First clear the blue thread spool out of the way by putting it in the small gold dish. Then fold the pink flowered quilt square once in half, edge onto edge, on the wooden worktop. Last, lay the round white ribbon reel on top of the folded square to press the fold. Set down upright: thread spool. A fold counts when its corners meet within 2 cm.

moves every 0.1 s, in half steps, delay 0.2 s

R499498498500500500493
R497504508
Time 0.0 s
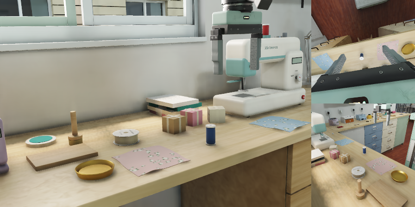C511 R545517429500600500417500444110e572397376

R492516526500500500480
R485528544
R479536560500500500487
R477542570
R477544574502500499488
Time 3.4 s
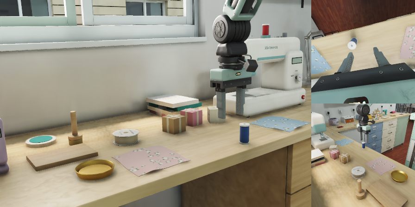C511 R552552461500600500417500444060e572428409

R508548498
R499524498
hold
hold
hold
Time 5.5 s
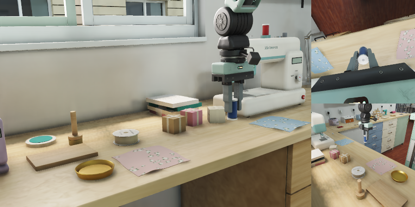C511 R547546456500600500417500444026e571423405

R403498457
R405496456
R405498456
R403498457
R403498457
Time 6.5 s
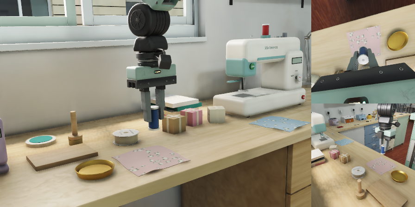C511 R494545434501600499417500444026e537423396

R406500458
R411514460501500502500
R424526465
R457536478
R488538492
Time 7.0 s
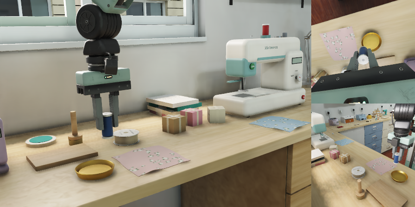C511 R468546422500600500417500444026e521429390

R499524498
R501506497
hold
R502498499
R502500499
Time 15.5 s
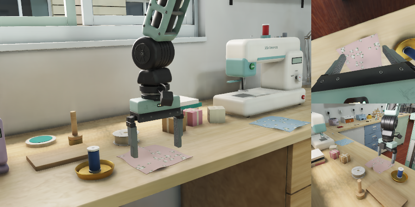C511 R498563429500600501414500450110e531432399

R529522495499484498500
R528524494500482500500
R520524495500488500500
R508522498500494500500
R502514499
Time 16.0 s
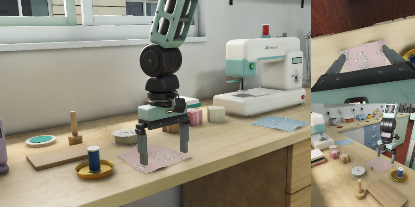C511 R503568429500600500420500440110e533434402

R501504497
R501506497
R501506497500500500490
R501508497500500500490
R501510497499500498490
R501510497499500498490
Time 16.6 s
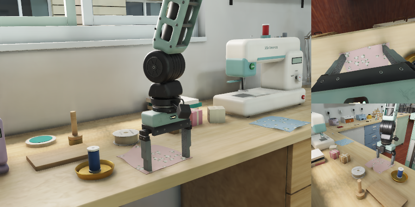C511 R504571429500600500422500438110e533436403

R503512497500500500490
R503512497500502500490
R503512497499502498490
R500512496499500498490
R500512496500500500490
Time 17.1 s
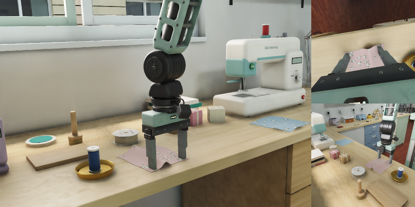C511 R504571429500600500421500438083e533436403

R503510497500500500490
R503510497499500498490
R503508497499500498490
R502508495500500500490
R503506497500500500490
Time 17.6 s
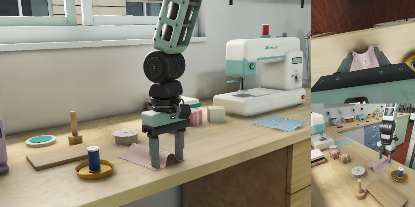C511 R504571429500600500421500438064e533436403

R503506497499500498490
R501506497499500498490
R500506496500500500490
R501506497500500500490
R501506497499502498490
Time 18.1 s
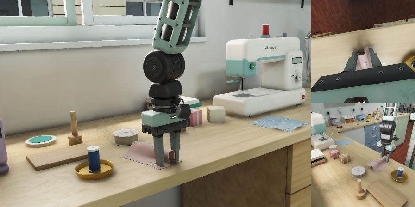C511 R504571429500600500422500438036e533436403

R501506497499502498490
R501506497500500500490
R503506497500500500491
R503506497500500500492
R501506497500500500492
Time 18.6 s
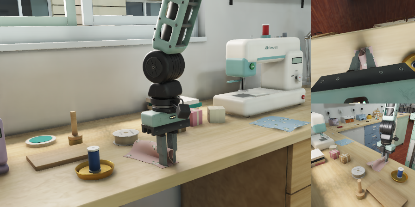C511 R504571429500600500421500438017e533436403

R501504497499500498492
R501494497499500498492e505498502
R500484496500500500530e508490498
R501484497e507490497
R501492497e502496499
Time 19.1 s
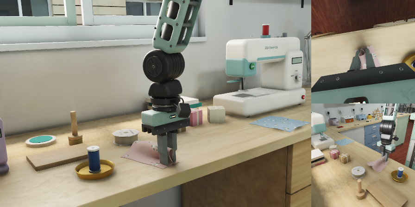C511 R504570429500600500421500438015e533436403

hold
hold
hold
R499494498500500500540
R498476501500500500540
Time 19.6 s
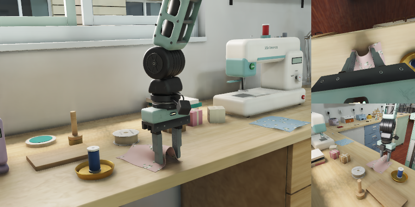C511 R504569429500600500421500438045e534434403

R494460507502500499536
R480462523
R463472539
R466486540
R475494531
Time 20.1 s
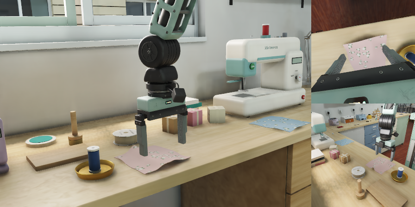C511 R501562433501600500421501438110e535431401

R485498516
hold
hold
hold
hold
hold
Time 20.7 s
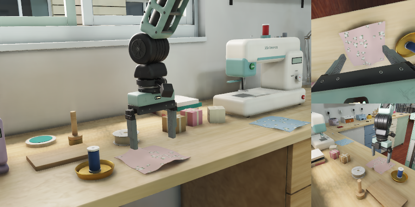C511 R496561439501600500421501438110e534435403

hold
R502500499
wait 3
R509508481500500500493
R518522463498500501483
R523530454
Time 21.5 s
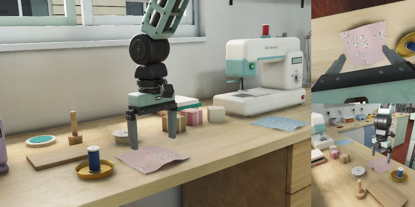C511 R496561439501600500421501438110e534435403

R526534452501500502482
R519530465
R508524483
R502516495
hold
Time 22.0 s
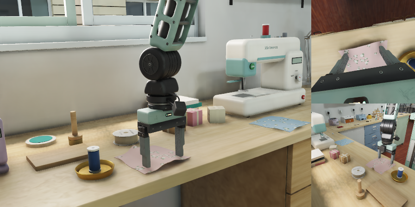C511 R502570428499600500421500438092e533435402

R501504497
R501506497500500500490
R501506497500500500490
R501508497498500501490
hold
R501510497
R501510497500500500490
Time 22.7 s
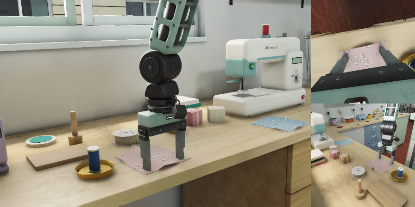C511 R502571428500600500421500438086e532436403

R500512496500500500490
R500510496498500501490
hold
R501508497
hold
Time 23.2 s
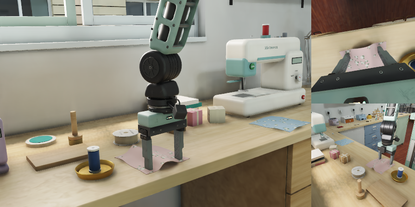C511 R502571428500600500421500438082e532436403

R500506496
R500506496500500500490
R500506496500500500490
R500506496498500501490
R501506497498500501490
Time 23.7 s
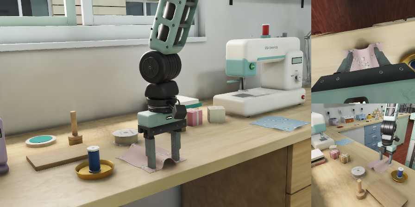C511 R502571428500600500421500438063e531436402

R501506497500500500490
R501506497500500500490
R500506496500500500490
R500506496500500500490
R500506496498500501490
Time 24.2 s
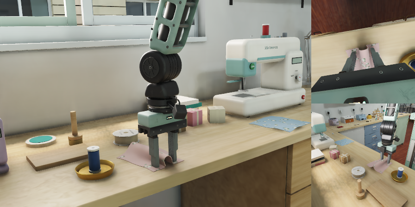C511 R502571429500600500421500438035e532436402

R500506496498500501490
R501506497500500500490
R501506497499500498490
R500506496499500498492
R500506496500500500492
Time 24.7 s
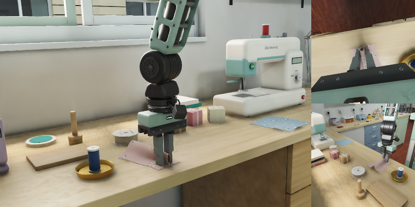C511 R502571429500600500421500438016e532436403

hold
hold
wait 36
R500492496
R500482496498498501538
R501484497
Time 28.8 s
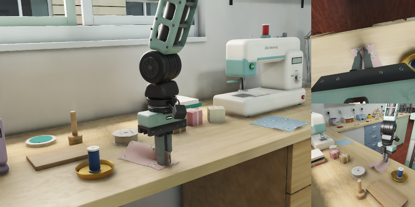C511 R502571428500600500421500439007e531436402

R502492499500500500500
hold
hold
hold
R499496498500500500540
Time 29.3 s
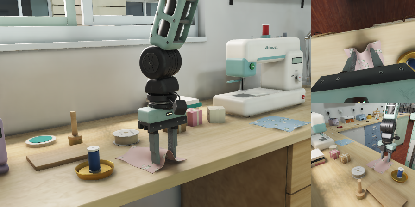C511 R502568428500600499421499438046e533434402

R498478501500500500540
R495462504500500500536
R482462519
R468472537e508506507
R468484537e503516512
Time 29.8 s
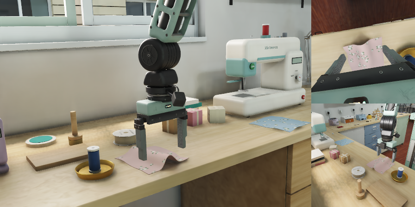C511 R501563430500600499421499438110e534432401

R478494528e498516510
R487498515e498510505
Re500502500
hold
hold
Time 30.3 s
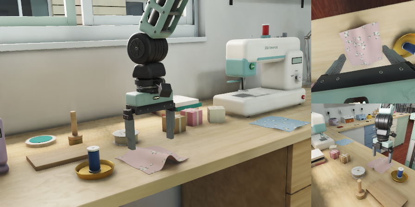C511 R495561437500600499421499438110e535435403

R500512500502500499500
R496528502502498499497
R495538503502496499500
R496538502503496501500
R498530501
R500520500
